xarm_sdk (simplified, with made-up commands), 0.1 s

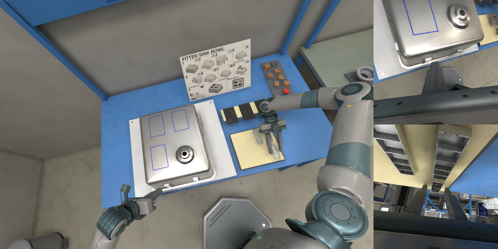R 253 -474 11, -70 41 -59, -50 -87 0, 46. L 491 111 207, 8 -49 -87, -60 -72 35, 0. Base. Camera 311 -39 1018, 37 -17 -91, -67 -73 -13
right.set_servo_cartesian([252.8, -473.7, 11.5, -179.6, 53.9, -29.7])
right.set_gripper_position(303)
left.set_servo_cartesian([491.0, 110.8, 207.1, 158.0, -20.1, -31.6])
left.set_gripper_position(0)
base.move(0.0, 0.0, 0.0)

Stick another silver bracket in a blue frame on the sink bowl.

right.set_servo_cartesian([252.8, -474.1, 10.8, -179.9, 53.8, -30.1])
right.set_gripper_position(0)
left.set_servo_cartesian([490.9, 110.8, 207.1, 157.9, -20.2, -31.6])
